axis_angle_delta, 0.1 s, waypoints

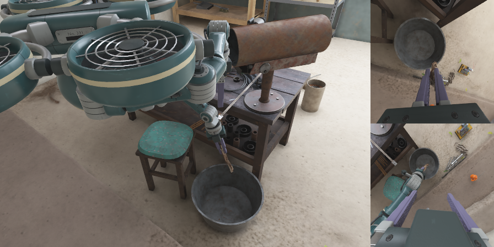R 349 2 922, 0 0 -100, 0 -100 0, 80. L 391 80 557, 26 -6 -96, 95 -16 27, 9. Camera 198 -719 1421, 3 77 -64, 99 -10 -8

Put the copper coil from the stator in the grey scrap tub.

right position: 0.0 0.0 -2.5
left position: 0.1 0.0 -2.5; rotation: 0.11 -0.93 -0.34 0.8; gripper: 0.1
